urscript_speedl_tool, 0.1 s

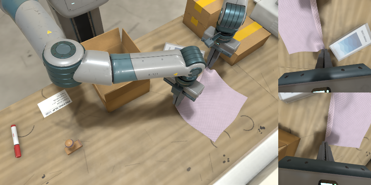R 141 748 371, 0 100 0, 75 1 -66, 2. L 298 747 552, 0 100 0, -74 0 67, 2. Camera 809, -1 88 48, 100 1 0

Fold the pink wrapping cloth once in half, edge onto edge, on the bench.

speedl(in_tool([0.001, -0.046, -0.016, 0.00, 0.00, 0.00]), a=5) # right
rq_move(254) # right
speedl(in_tool([0.001, 0.042, -0.014, 0.00, 0.00, 0.00]), a=5) # left
rq_move(255) # left
